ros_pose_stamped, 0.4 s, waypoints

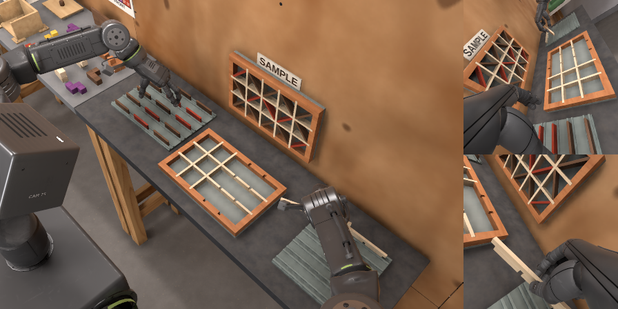R 585 -166 80, 1 3 -100, 90 44 2, 1, tips 13 34 104, 18 49 104, 4 48 102, -9 33 55, -17 33 50. L 528 330 143, 0 0 -100, -50 86 0, 81, tips 13 11 103, 20 -89 104, 6 -90 105, -8 -33 56, -18 -33 50. Base. Camera 41 -435 995, 45 45 -78, 71 -70 0
right_pose: {position: {x: 0.5846, y: -0.1656, z: 0.0799}, orientation: {x: -0.529, y: -0.848, z: -0.014, w: 0.003}}
right_gripper: {position: 0.0012}
right_thumb: {thumb_x: 0.0134, thumb_y: 0.0343, thumb_z: 0.1038}
right_index: {index_x: 0.0175, index_y: 0.0486, index_z: 0.1044}
right_middle: {middle_x: 0.0036, middle_y: 0.0476, middle_z: 0.1025}
right_ring: {ring_x: -0.0085, ring_y: 0.0334, ring_z: 0.0552}
right_little: {little_x: -0.0174, little_y: 0.0328, little_z: 0.0500}
left_pose: {position: {x: 0.5280, y: 0.3296, z: 0.1429}, orientation: {x: -0.261, y: 0.965, z: -0.001, w: 0.000}}
left_gripper: {position: 0.0806}
left_thumb: {thumb_x: 0.0127, thumb_y: 0.0106, thumb_z: 0.1032}
left_index: {index_x: 0.0197, index_y: -0.0890, index_z: 0.1043}
left_middle: {middle_x: 0.0055, middle_y: -0.0895, middle_z: 0.1052}
left_ring: {ring_x: -0.0084, ring_y: -0.0334, ring_z: 0.0557}
left_little: {little_x: -0.0182, little_y: -0.0327, little_z: 0.0500}
base: {forward: 0.0000, left: 0.0000, turn_left: 0.000}

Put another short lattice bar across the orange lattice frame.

right_pose: {position: {x: 0.5624, y: -0.0673, z: 0.0789}, orientation: {x: -0.307, y: -0.951, z: -0.030, w: 0.015}}
right_gripper: {position: 0.0000}
right_thumb: {thumb_x: 0.0143, thumb_y: 0.0466, thumb_z: 0.0989}
right_index: {index_x: 0.0176, index_y: 0.0432, index_z: 0.1022}
right_middle: {middle_x: 0.0034, middle_y: 0.0430, middle_z: 0.0998}
right_ring: {ring_x: -0.0086, ring_y: 0.0335, ring_z: 0.0548}
right_little: {little_x: -0.0177, little_y: 0.0328, little_z: 0.0503}
left_pose: {position: {x: 0.5279, y: 0.3299, z: 0.1428}, orientation: {x: -0.261, y: 0.965, z: -0.001, w: 0.000}}
left_thumb: {thumb_x: 0.0126, thumb_y: 0.0104, thumb_z: 0.1033}
left_index: {index_x: 0.0192, index_y: -0.0891, index_z: 0.1042}
left_ring: {ring_x: -0.0085, ring_y: -0.0335, ring_z: 0.0556}
left_little: {little_x: -0.0179, little_y: -0.0328, little_z: 0.0504}
base: {forward: 0.0000, left: -0.0001, turn_left: -0.001}
